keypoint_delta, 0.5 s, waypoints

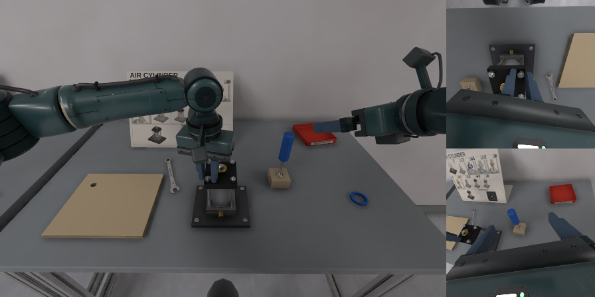R 257 216 368, -28 57 77, 94 0 34, 110. L -35 334 325, 0 100 0, -97 0 25, 20. Base. Head 0 38. Camera 496, 0 62 79, 100 0 0

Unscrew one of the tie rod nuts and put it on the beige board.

R500500500 L501499499533500530464501470 B499500500 E501499
